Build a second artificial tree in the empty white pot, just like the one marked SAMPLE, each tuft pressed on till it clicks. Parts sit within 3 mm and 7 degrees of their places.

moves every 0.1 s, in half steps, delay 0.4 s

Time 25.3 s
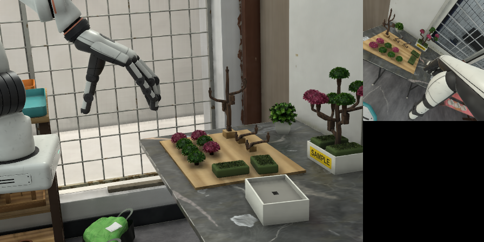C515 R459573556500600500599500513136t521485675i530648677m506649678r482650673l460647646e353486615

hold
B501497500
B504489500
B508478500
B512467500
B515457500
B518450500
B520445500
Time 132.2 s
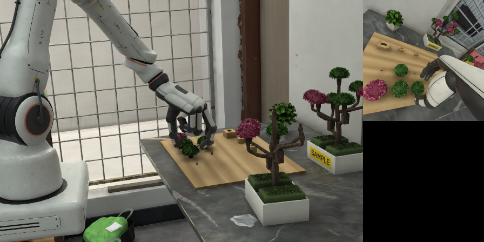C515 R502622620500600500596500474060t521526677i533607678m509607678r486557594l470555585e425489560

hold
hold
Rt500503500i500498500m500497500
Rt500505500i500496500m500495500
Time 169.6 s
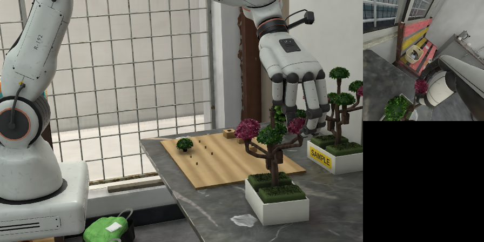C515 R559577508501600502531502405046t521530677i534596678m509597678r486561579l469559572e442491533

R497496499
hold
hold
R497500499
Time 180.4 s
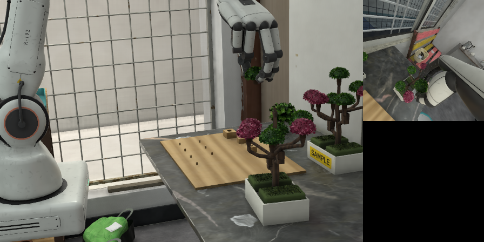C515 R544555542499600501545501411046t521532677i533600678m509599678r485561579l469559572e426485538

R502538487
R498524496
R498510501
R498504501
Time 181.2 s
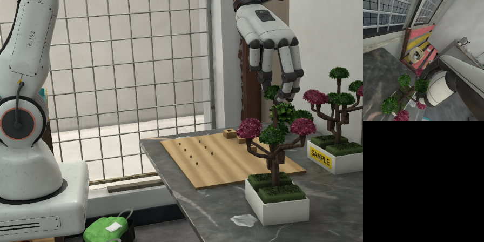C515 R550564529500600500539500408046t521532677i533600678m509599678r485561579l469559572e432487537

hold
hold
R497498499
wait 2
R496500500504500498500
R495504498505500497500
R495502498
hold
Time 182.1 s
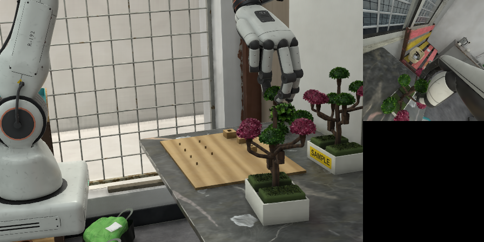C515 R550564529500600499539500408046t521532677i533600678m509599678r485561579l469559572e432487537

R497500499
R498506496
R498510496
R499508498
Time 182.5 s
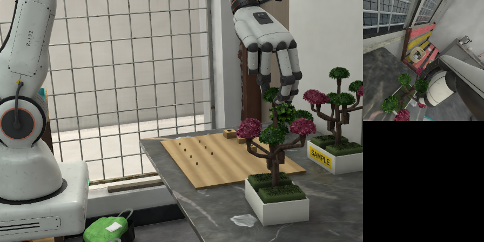C515 R549565529501600502539501408046t521532677i533600678m509599678r485561579l469559572e431486537

R497504499
hold
hold
hold
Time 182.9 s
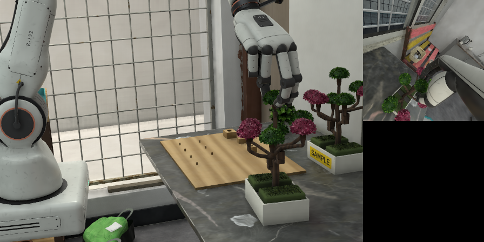C515 R549567529501600502539501408046t521532677i533600678m509599678r485561579l469559572e431486537

R497504499
R497508499
R497512499
R497510499
R497508499
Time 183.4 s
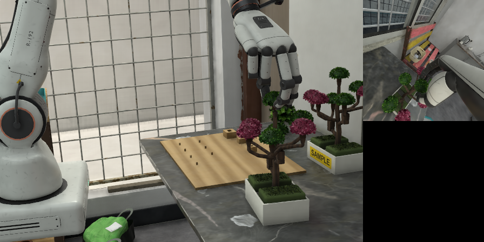C515 R549567529501600502539501408046t521532677i533600678m509599678r485561579l469559572e431486537

hold
R497504499
R497498499
R499494498
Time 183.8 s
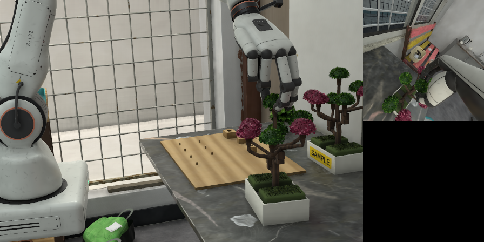C515 R549569529501600501539501408046t521532677i533599678m509599678r485561579l469559572e431486537

R500492500
R497492499
hold
R497496499
hold
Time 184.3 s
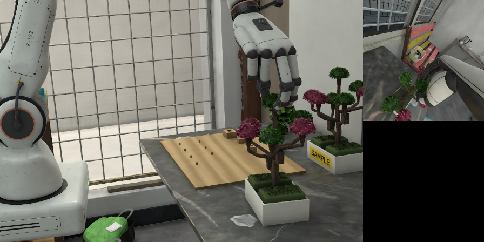C515 R549568529501600502539501408046t521532677i533599678m509599678r485561579l469559572e431486537

hold
R499502498
R499504498
R499504498
Rt500512498i500494499m500494498
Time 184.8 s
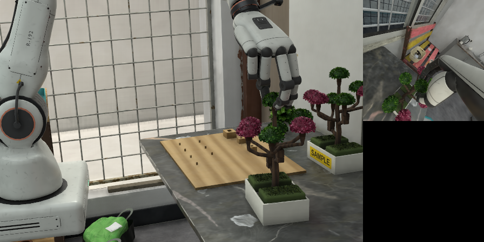C515 R549568529501600501539501408046t521532677i533599678m509599678r485561579l469559572e431486537

Rt500504500i500498500m500498500
Rt500499500i500501500m500501500
Rt500499500i500502500
Rt500499500i500502500m500502500
Rt500498500i500503500m500503500
Rt500495500i500505500m500507500r500499502l500499502
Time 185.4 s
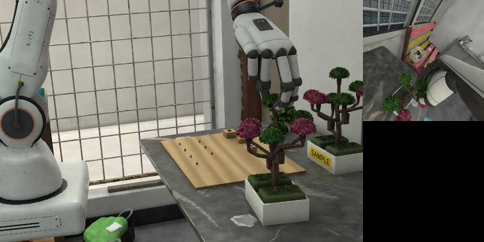C515 R549568529501600502539501408049t521530677i534600678m509600678r485561579l469559572e431486537

Ri500505500r501496504
Rt500498500r500498508l501497507
Rr500499506l501498504
R497496499r500500504l501498507
R497480499r500500503l501499506
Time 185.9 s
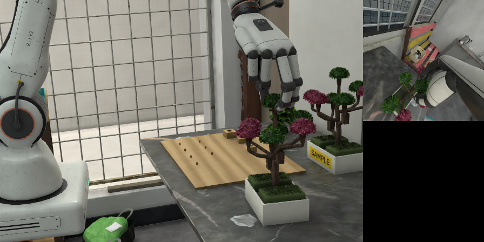C515 R549569529501600502539501408059t521526677i534606678m509607678r486559581l469558573e431486537

R495464498r500500503
R486458499r500500503
R474460498r500500503l500500501
R450458495r500500503l500500501
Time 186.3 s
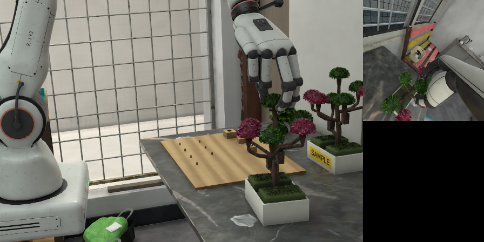C515 R549567529501600502539501408060t521526677i534607678m509607678r486557589l470555582e431486536

R428456493
R413458495
R410464499
R423476501
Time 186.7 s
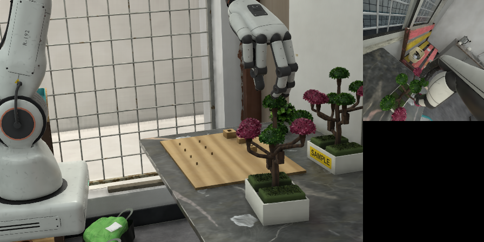C515 R543558529501600502539501408060t521526677i534607678m509608678r486557593l470555584e424485535

R441486500
R469496501
R489498501
hold
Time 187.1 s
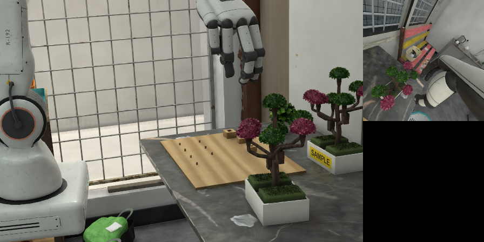C515 R525550528502600502539501408060t521526677i534607678m509608678r486557593l470555585e406482532

hold
hold
R499500498
hold
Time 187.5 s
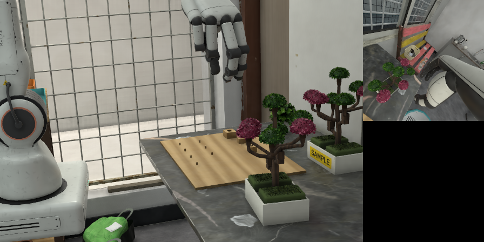C515 R521550529502600502539501408060t521526677i534607678m509608678r486557593l470555585e403483531

R499500498
hold
hold
hold
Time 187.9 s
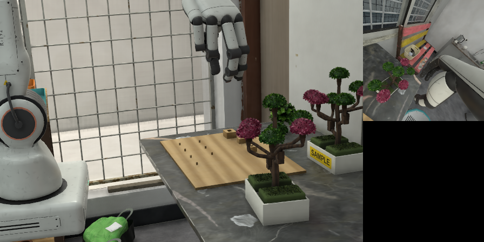C515 R521550529501600502539501408060t521526677i534607678m509608678r486557593l470555585e403482531

hold
hold
hold
hold
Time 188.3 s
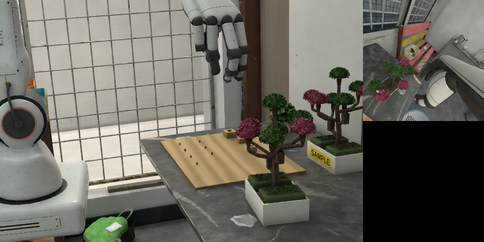C515 R521550529501600502539501408060t521526677i534607678m509608678r486557593l470555585e403482531

done
